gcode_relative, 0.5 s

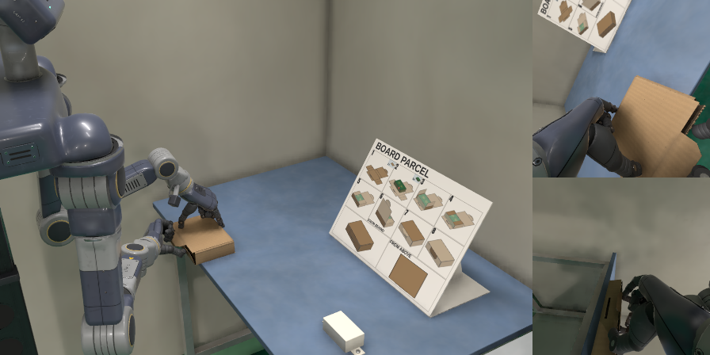R 350 164 37, 85 18 -49, -8 97 23, 41, tips 15 8 117, 15 86 118, 6 44 74, -10 41 66, -22 39 60. L 439 203 46, -4 27 -96, -94 33 13, 69, tips 17 8 123, 15 -107 123, 6 -44 74, -10 -40 66, -22 -39 60. Base. Camera -106 -1206 955, 42 78 -45, 87 -48 -2

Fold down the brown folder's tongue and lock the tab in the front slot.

T1 G91 G1 X0.7 Y1.3 Z-8.8 A-14.1 B-1.1 C0.8 S40.9
T2 G91 G1 X0.1 Y-0.3 Z0.3 A0.0 B0.0 C0.0 S70.6
T2 M100 (thumb) -1.8 3.5 0.6
T2 M100 (index) 1.0 1.7 0.8
